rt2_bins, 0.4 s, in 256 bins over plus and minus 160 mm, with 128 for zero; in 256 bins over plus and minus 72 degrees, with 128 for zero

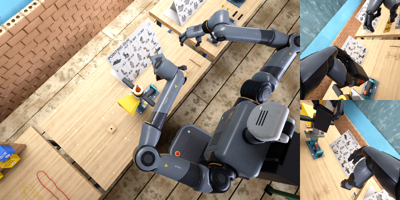R 471 -370 396, 0 0 -100, 94 34 0, 66, tips 17 6 124, 27 88 125, 6 89 124, -13 40 67. L 531 -138 427, -2 1 -100, -71 70 2, 51, tips 18 -12 124, 27 -80 125, 6 -79 125, -14 -43 56. Base. Camera 353 270 1302, 15 -25 -96, -86 -51 0

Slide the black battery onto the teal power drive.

0 128 128 128 128 128 128 79 128 128 128 128 128 128 128 128 128 128 128 128 151 97 90 128 128 155 157 128 128 128 128 128 128 128 128 128 128 128 128 128 128 128
